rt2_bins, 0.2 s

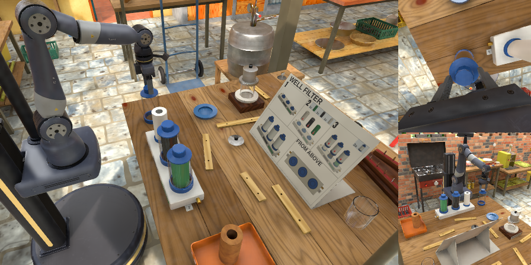R 444 91 174, 0 0 -100, 2 -100 0, 62. Camera 293 -897 782, 27 70 -67, 93 -36 0

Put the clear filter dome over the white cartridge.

0 128 128 125 128 128 128 111
